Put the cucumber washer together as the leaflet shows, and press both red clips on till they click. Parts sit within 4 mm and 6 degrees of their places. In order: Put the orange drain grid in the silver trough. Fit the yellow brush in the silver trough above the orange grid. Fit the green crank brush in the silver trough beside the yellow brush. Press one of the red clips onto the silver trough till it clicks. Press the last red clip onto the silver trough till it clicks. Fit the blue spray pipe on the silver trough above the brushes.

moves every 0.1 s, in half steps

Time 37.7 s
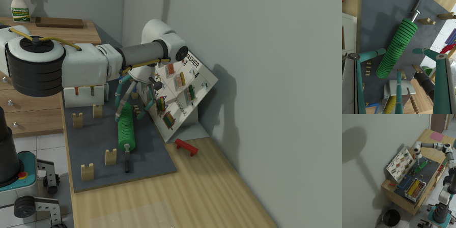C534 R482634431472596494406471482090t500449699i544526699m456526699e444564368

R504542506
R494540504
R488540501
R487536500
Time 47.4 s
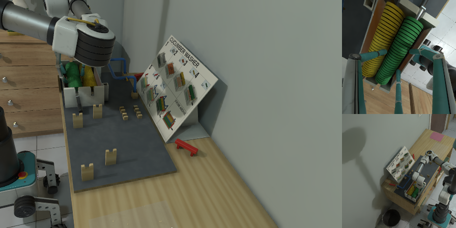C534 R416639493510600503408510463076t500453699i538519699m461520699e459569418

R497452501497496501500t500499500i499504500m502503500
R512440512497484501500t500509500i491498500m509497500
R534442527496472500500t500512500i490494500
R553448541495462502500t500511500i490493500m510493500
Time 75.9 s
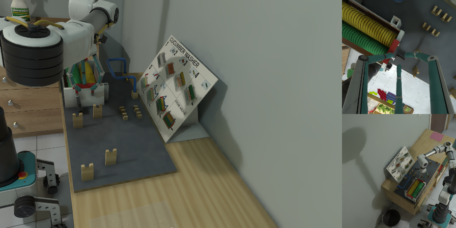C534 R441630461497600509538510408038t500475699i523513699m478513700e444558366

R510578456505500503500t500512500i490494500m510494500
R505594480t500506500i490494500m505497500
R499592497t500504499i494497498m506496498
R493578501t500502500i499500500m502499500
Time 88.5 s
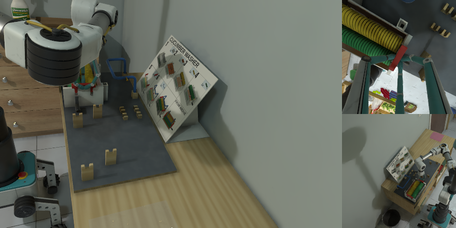C534 R437634468495600506535507406011t500482699i506507696m496508696e449562376

hold
Rt500510498i495494498m505494498
Rt500499500i500499500m501500500
Ri501500500m499500500
Rt500499499i501501499m499500499
Rt500499499i502501499m498501499
Rt500498500i503501500m497501500
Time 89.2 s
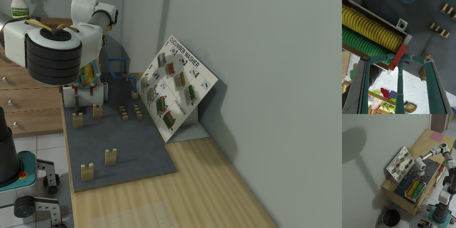C534 R438634468495600506535507406016t500479699i507509696m494509696e449561376

Rt500492500i511504502m487505502
Ri512504503m486504503
Rt500497500i511503502m488503502
Ri506501501
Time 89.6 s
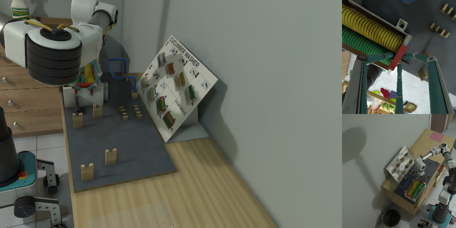C534 R438634468495600506535507406037t500472699i519513699m480513699e449561376

Rm497500501
hold
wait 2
R499486502500502500500
R501464503500506500500
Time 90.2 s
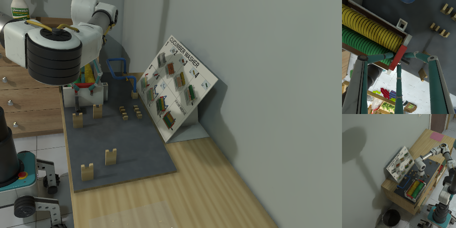C534 R437634468495600506534507406039t500474699i522513699m477513700e449561376

R505450509500514500500t500499501i502501501m499500500
R508450521498528499500
R510460534496538500500t500499500
R511468541496546500500e520482541
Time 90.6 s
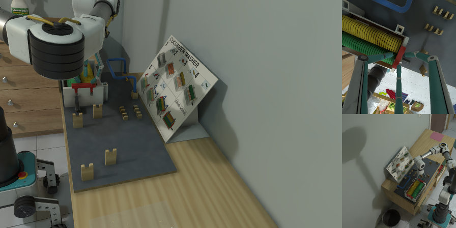C534 R439626471496600506521506403041t500473700i524514700m477513700e451559379

R511474543496548500500
R511476543496548498500
R512478544496548498500
R513480546496548498500
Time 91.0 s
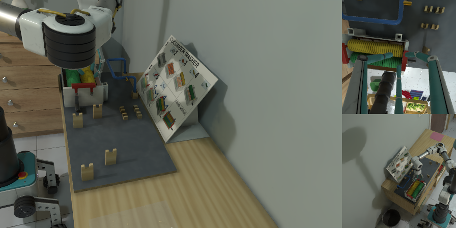C534 R442622478497600504493504400042t500472699i524514700m477513700e455556387

R513486546498548499500
R512492548499548497500
R512496548499548497500
R514496549499548497500
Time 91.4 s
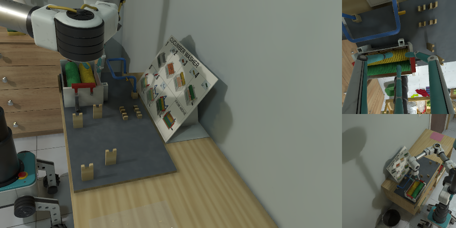C534 R444621485499600503468503405042t500472699i524514700m477513700e457555396

R514498549499550497500
R514498549499550497500
R514498549499548497500
R517496548499548497500
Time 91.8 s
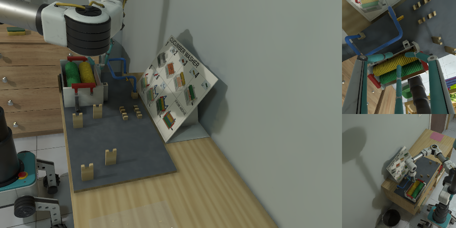C534 R447621494501600502439502420042t500472699i524514700m477513700e459555405

R515496547499548497500
R512498548501548498500
R512498548501548498500
R512498548502546496500
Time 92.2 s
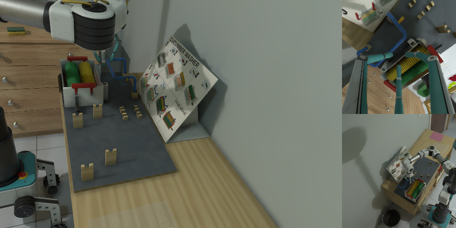C534 R450620502502600502419503441042t500472699i524514700m477513700e460555413

R511496543500542496500e502492537
R508498535499534497500e501492529
R505498522501524498500
R501500512
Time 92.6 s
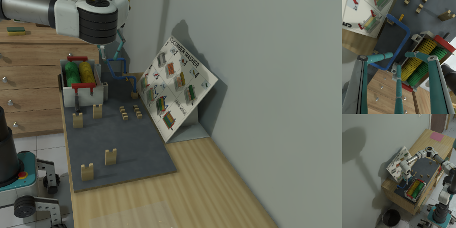C534 R452620508504600501409504460042t500472699i524514700m477513700e460554420

hold
hold
hold
R496514503
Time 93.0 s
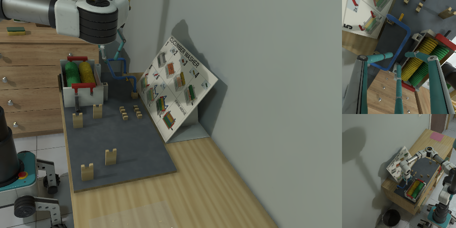C534 R452621509504600501408505462042t500472699i524514700m477513700e460554420

R498532504500502500500
R498546504
R499546502
R499540502
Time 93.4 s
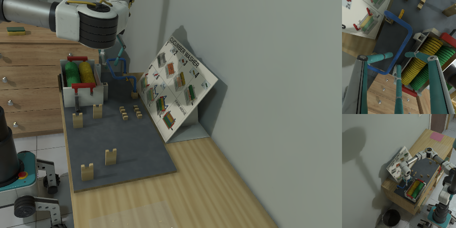C534 R453628509504600501407504462042t500472699i524514700m477513700e460557420

R499534502
R499522502
hold
R497502501
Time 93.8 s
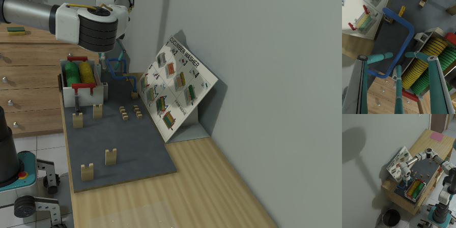C534 R453632509504600501407504462042t500472699i524514700m477513700e460560420

Rt500502500i497498500m503498500
Rt500505500i495497500m505497500
Rm505497500
Rt500505500i495497500m505497500
Rt500505500i495497500m505497500
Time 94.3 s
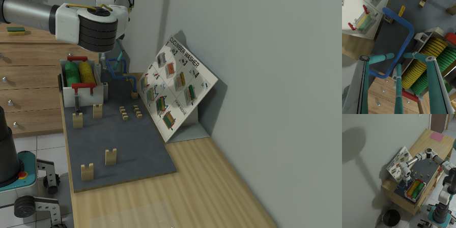C534 R453632509504600501407504462030t500478699i518511700m482510700e460560420

Rt500505500i495497500m505497500
Rt500505500i495497500m505497500
Rt500505500i495497500m505497500
Rt500499500i495497500m505497500
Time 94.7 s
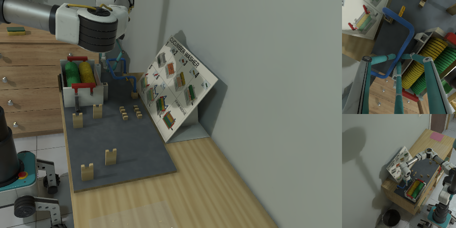C534 R453632509504600501407504462017t500483700i512507700m488506700e460560420

Rt500499500i495497500m505497500
Ri495497500m505497500
Ri495497500m506497500
Ri495497500m506497500
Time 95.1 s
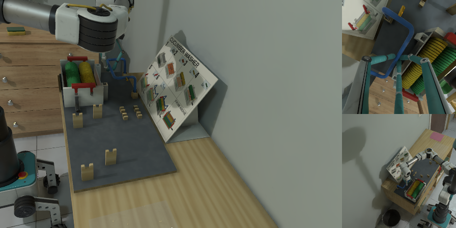C534 R453632509504600501407504462010t500481700i506504700m494504700e460560420

Rt500505498i495497497m505497497
Rt500511496i490494494m510493494
Rt500515495i483490491m516490491
Rm517490492
hold
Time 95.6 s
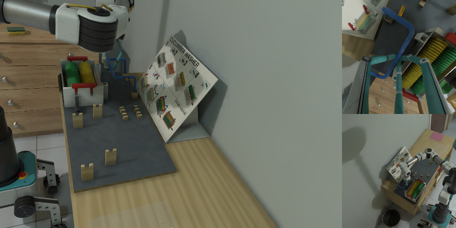C534 R453632509504600501407504462005t500483699i504503699m496503699e460560420

hold
R496476500
R493454501
R489436499
R482430496
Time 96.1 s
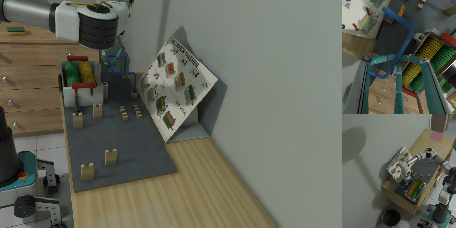C534 R452626509504600502407505463005t500483699i504503699m496503699e460557420

R461432488499500497500
R441436480501500494500
R414442472502500492500
R399444465502502492500
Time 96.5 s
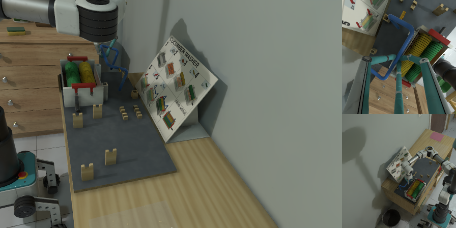C534 R444616506507600502408507462003t500484699i504502699m496502699e461552419

R394446462503502493500
R399450461503502493500
R416460467
R436470476500500496500m515491492e500476504
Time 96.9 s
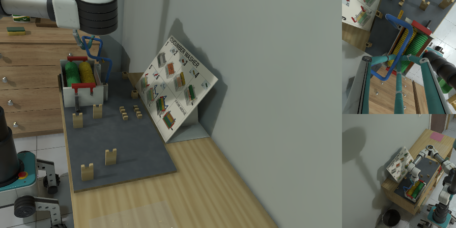C534 R428607500512599505408513464003t500484698i504502699m496502699e461547419

R461484488e500484504
R480492495
hold
Rm515492493
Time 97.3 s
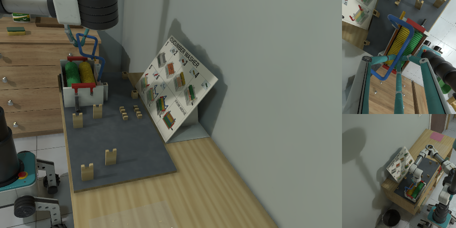C534 R423605498513599504408514464003t500484698i503502698m497501698e460545421

hold
hold
R496502503501500494500
R495506502502502487500
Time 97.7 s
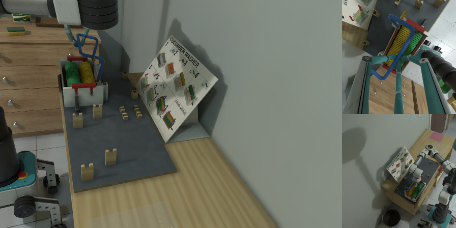C534 R423606498513599504408514464002t500484698i502502698m497502698e460545421

R492510503502502481500i487491493e498480514
R492510503501502479500i486491493e498470519
R492512503501500479500e497466521
R490514502501500479500e496464522
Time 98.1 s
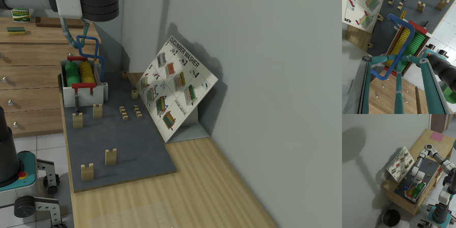C534 R423608498524597505410525465002t500484698i503502698m497502698e460540425

R492512503502502477500
R492510503502502477500
R492510503503502479500e494482531
R495508502503500484500e495480520
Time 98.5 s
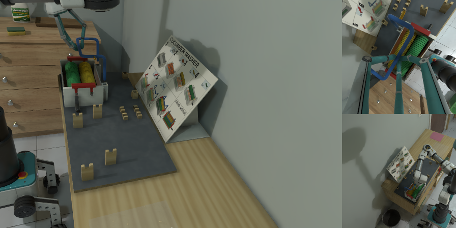C534 R423610499537593507413537466002t500484698i503502698m497502698e459536432

Re494478508
R496502500
hold
hold
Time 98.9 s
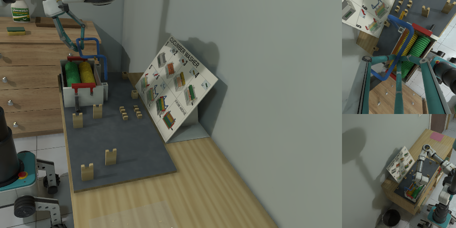C534 R424611499541591508415541466002t500484698i503502698m497501698e458533434

hold
hold
R498500499497500501500
R498502499495500502500
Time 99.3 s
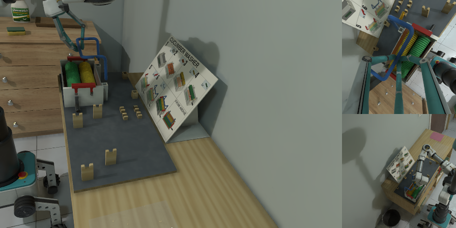C534 R424611499540591507415540466002t500484698i503502698m496501698e458533433

R498502499494500504500
R497502501493500505500t500510497i488493495m513494494
R499502502495500506500
R500502500496500505500
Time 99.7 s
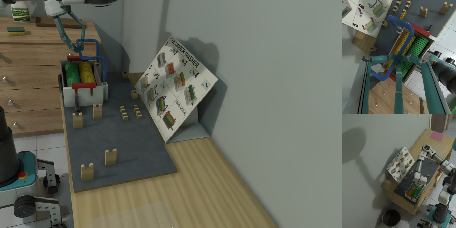C534 R424611498538593504414536465003t500484698i503503698m496502699e458534433

Rt500508498i491494496m510495496
R497500501
hold
hold
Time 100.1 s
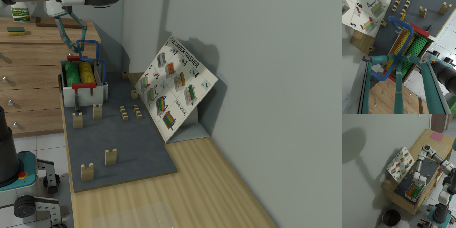C534 R424612498536593503413535464003t500484699i503503698m496502699e458534433

R497510501
R498524499501498498500
R498540499m510494495
R497546501
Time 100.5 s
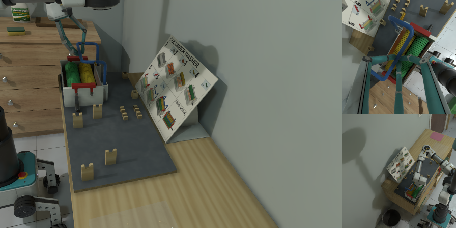C534 R424615498537593503414536464003t500484699i503503698m496502699e459536433

R496546500
R496538500
R496524500
hold
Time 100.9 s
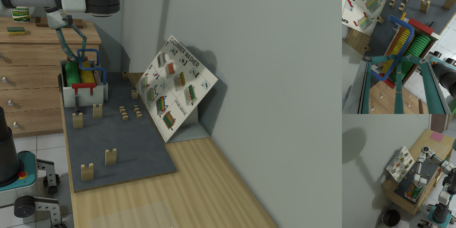C534 R424623498537593503414536464003t500485699i503503698m496502698e459541434

R497502501
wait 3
Rt500504499i495497498m505497498
Rt500501500i499500500m501500500
Rt500499500i501500500m499501500
Rt500498500i502501500m499501500
Rt500497500i502501500m498501500
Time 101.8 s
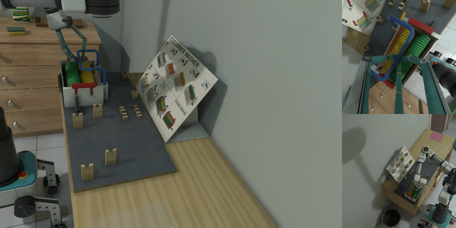C534 R424623498537593504414536464006t500483699i503504698m495503699e459541434

Rt500497500i503501500m498501500
Rt500492500i512506500m489506500
Rt500488500i517508500m484509500
Rt500491501i515507501m486508501
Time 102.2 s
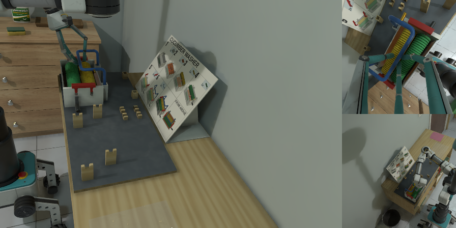C534 R424623498537593504414536464027t500474699i514509698m485508699e459541434

Rt500497501
Rt500502500
Rt500503500
hold
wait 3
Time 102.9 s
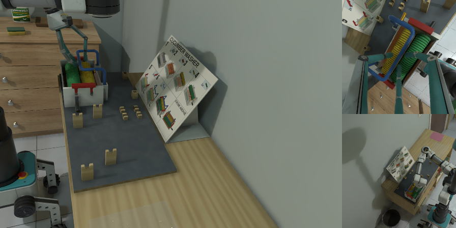C534 R424623498537593504414536464039t500473700i522513699m478513700e459541434

R494488499
R487470498
R484452488t500495500i505503500m495503500
R483444465t500490500i510506500m490506500
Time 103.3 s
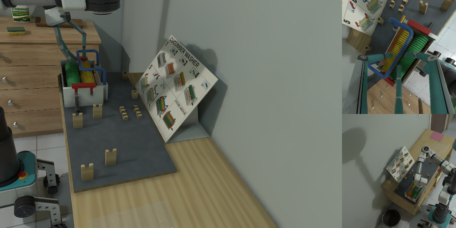C534 R422618497537593504414536464045t500470700i525514699m475514700e459539434

R490442438t500485500i514508500m486508500
R493438412t500484500i515509500m485509500
R494438402500500500500t500483500i515509500m485509500e495454391
R492438401t500483500i515509500m485509500e485434384
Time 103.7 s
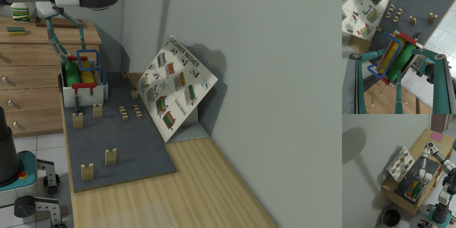C534 R422609484537593504414536464082t500452700i541524700m459524700e459533421

R492446414t500483500i515509500m485509500e478436392
R493458432t500483500i515509500m485509500e481460409
R495474455t500483500i515509500m485509500e486482436
R497486479t500483500i515509500m485509500
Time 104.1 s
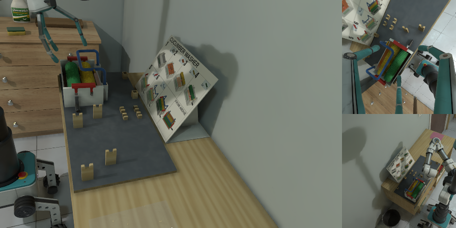C534 R421601471537593505414536464133t500427700i563537700m437537700e456524406

Rt500483500i515508500m485509500
R497496501t500483499i515508499m485508499
Rt500486499i513507499m487507499
Ri508505500
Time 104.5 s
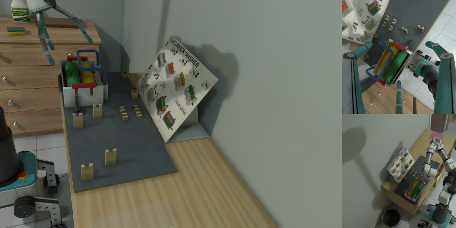C534 R421601470537593504414536464175t500405699i582547699m418547699e456524405

hold
hold
hold
hold
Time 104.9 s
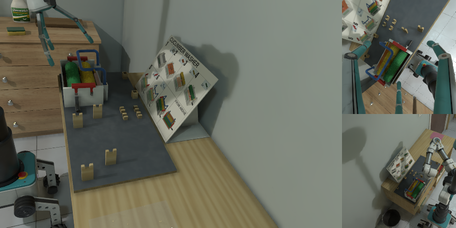C534 R421601470537593504414536464175t500404699i583548700m417548699e456524405

hold
hold
hold
hold
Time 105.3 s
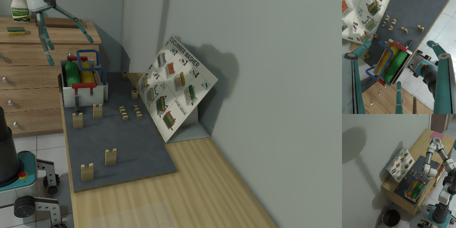C534 R421601470537593504414536464175t500404699i583548700m417548699e456524405

done
